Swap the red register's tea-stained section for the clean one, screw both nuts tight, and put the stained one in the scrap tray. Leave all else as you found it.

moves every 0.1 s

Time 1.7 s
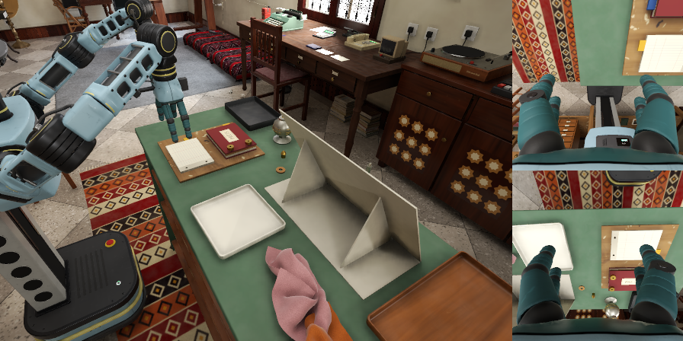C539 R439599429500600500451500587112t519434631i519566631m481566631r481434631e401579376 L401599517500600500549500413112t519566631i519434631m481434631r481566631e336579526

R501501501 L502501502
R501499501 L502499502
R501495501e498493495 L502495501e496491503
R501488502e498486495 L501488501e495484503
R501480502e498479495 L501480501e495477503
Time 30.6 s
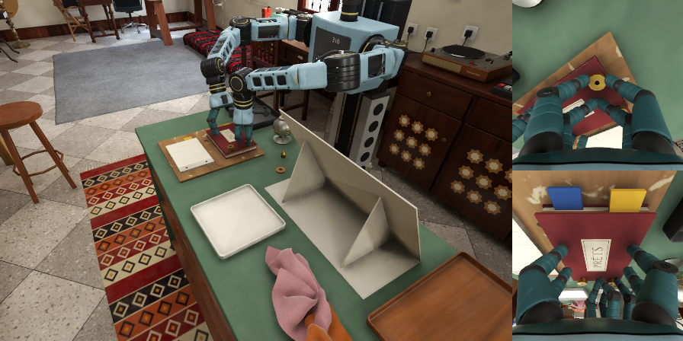C539 R467639495520592465586500551080t519451631i519548631m481548631r481452631e479576586 L484641476499600500504500400017t519516630i519483631m481494626r481506626e552568445

L502501489500426500500t500501500i500499500m500499500r500501500
L501501495500467500500t500503500i500497500m500497500r500503500
L497501502500515500500t500505500i500496500m500495500r500505500
L496501508500552500500t500507500i500493500m500488503r500512503
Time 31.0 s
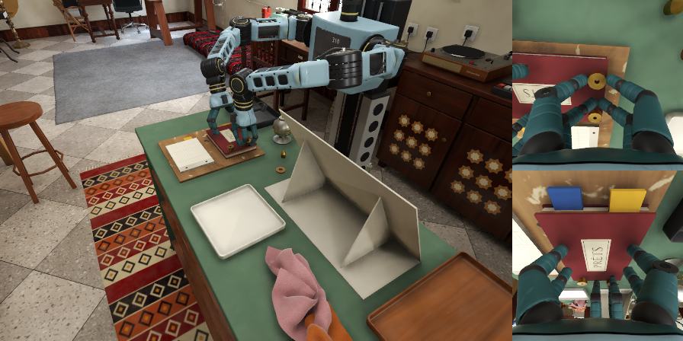C539 R467639495520592465586500551080t519451631i519548631m481548631r481452631e479576586 L484641473500600500550500413024t519519631i519479631m481492627r481508627e553567444

Rt501500500 L498501512500571500500t500506500m500487503r500513503
Rt500499500 L500501514500578500500t500503500i500498500m500488503r500512503
Rt500499500i500502500 L503501513500580500500m500492502r500508502
L505501512500581500500
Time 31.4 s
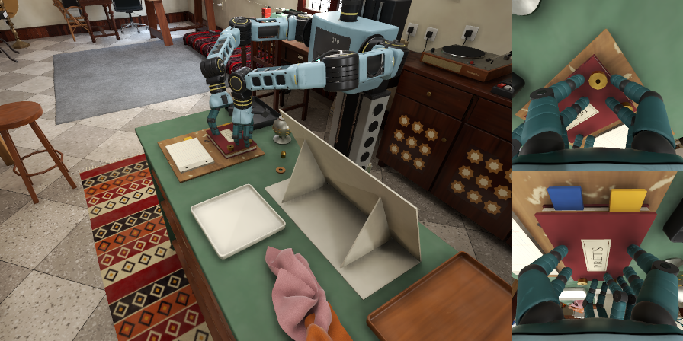C539 R467639495520592465586500550080t519452631i519548631m481548631r481452631e479576586 L484641477500600500472500404034t519525631i519474631m481479630r481521630e551569445

Rt501500500 L507501511500581500500m500497501r500503501
L509500509500581501500e503498497
L511499506500581501500e505497495
L512499503500581501500
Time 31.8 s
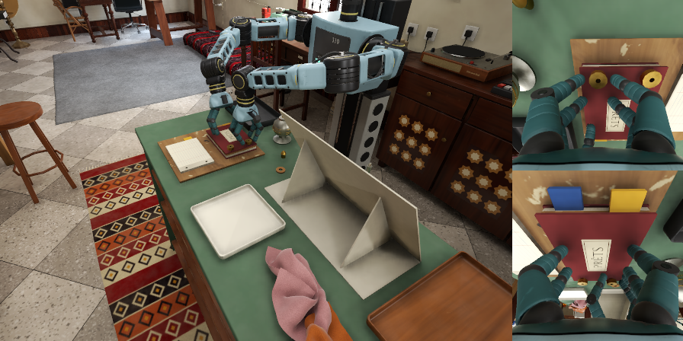C539 R467639495520592465586500550080t519452631i519548631m481548631r481452631e479576586 L487641480499600501408500461033t519525631i519475631m481476631r481524631e552569444

L513500501500581500500
L513501498499581500500
L512501495499581500500
Rt500499500 L511501492500580500500
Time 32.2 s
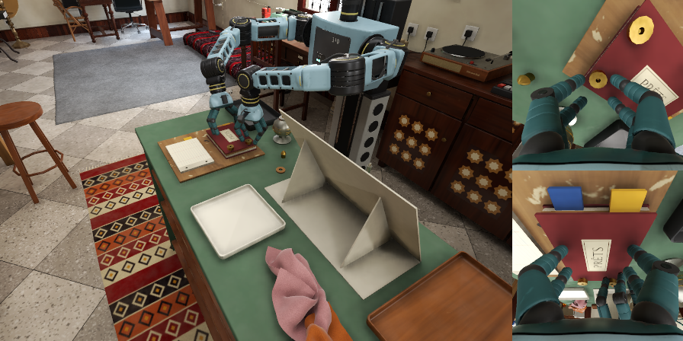C539 R467639495520592465586500550080t519452631i519548631m481548631r481452631e479576586 L491640480499600500412499548033t519525631i519475631m481476631r481524631e555570441

L509501491500580500500
L507501489500581500500
L505501487499581500500e507500494
Rt500500501 L501501487499581500500
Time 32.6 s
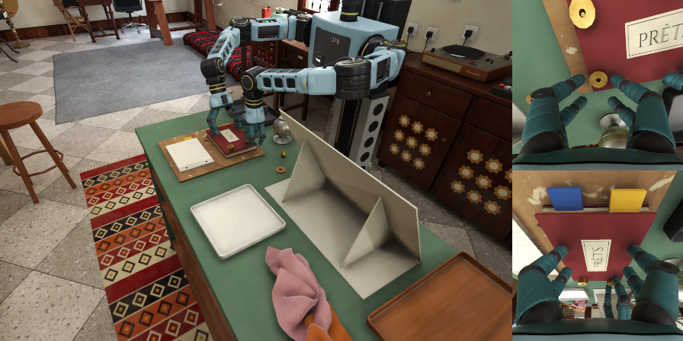C539 R467639495520592465586500550080t518452631i519548631m481548631r481452631e479576586 L493640476500600500481500598033t519525631i519475631m481476631r481524631e558571439

L498502487500581500500
L495503488500581500500
L492503489500581500500
Rt501500500 L490502492500581500500
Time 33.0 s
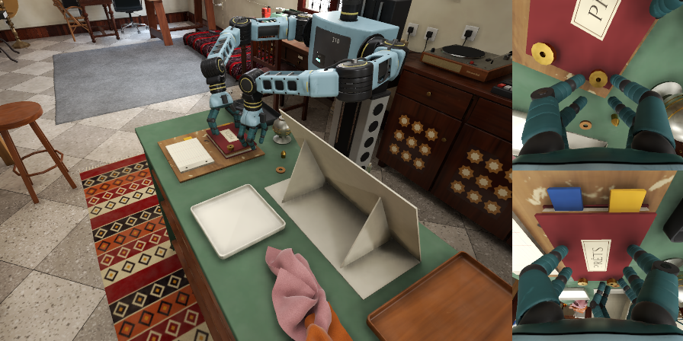C539 R467639495520592465587500550080t518452631i519548631m481548631r481452631e479576586 L492641472500600500565500576033t519525631i519475631m481476631r481524631e559572438

L489501495499581500500t500495500i500505500m500504500r500496500
L488501498499581500500t500490500
L488500500500577500500t500496500i500505500m500504500r500496500e491499508
L491501501500556500500t500496500i500505500m500504500r500496500
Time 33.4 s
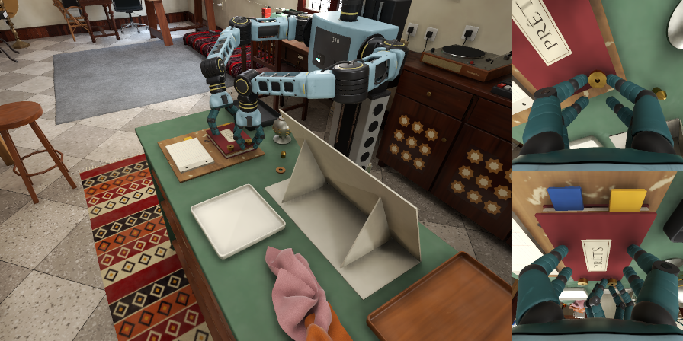C539 R467639495520592465586500550080t519452631i519548631m481548631r481452631e478576586 L488641471500600500600500499023t519518631i519479631m481479631r481521631e557573440

L494501501500532501500t500501500i500505500m500504500r500496500
Li500501500m500504500r500496500
Ri500501501 Lt499496499i500505498m500504499r500496499
L500501500t499488496i500515494m500513495r500487495
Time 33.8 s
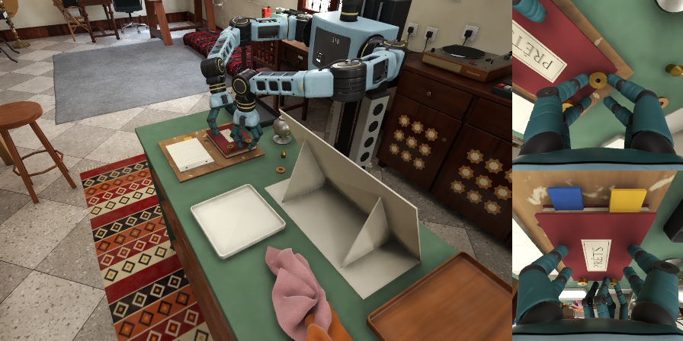C539 R467639495520592465586500550080t519452631i519548631m481548631r481452631e478576586 L487641471499600500596501471023t519520631i519481631m481483631r481516631e556573440

Lt500482493i500524489m500521490r500479490
L501501500500496500500t500481492i500527488m500522489r500478489
Rt501500500i500501500 L504501500500476500500t500487495i500519492m500507496r500493496
L508501499500452499500t500492498i500512496m500498501r500502501
